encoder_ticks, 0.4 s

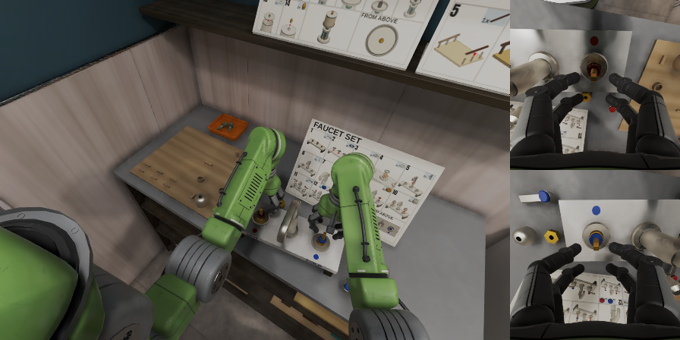R joints -18 -7 70 45 52 -138 -15, 509 -57 943, 0 0 -100, 8 100 0, 39, tips 18 -27 147, 18 28 147, -18 25 147, -18 -26 147. L joints -6 -6 68 47 126 140 36, 529 150 941, 0 1 -100, 11 99 0, 41, tips 18 27 147, 18 -29 146, -18 -26 146, -18 26 146. Torso joints 758. Base. Head 20 49. Camera 107 27 1602, 62 22 -75, 34 -94 0
1839,1974,2844,2557,2643,476,1881,39,18,-27,147,18,28,147,-18,25,147,-18,-26,147,1977,1985,2817,2577,3481,3638,2461,41,18,27,147,18,-29,146,-18,-26,146,-18,26,146,758,0,0,2048,2271,2603

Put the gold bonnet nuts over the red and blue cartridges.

1908,1938,2869,2618,2732,365,1578,43,18,-29,147,18,29,147,-18,29,147,-18,-29,147,1962,2124,2760,2499,3473,3648,2468,42,18,28,146,18,-29,146,-18,-29,146,-18,29,146,758,0,0,2048,2271,2603
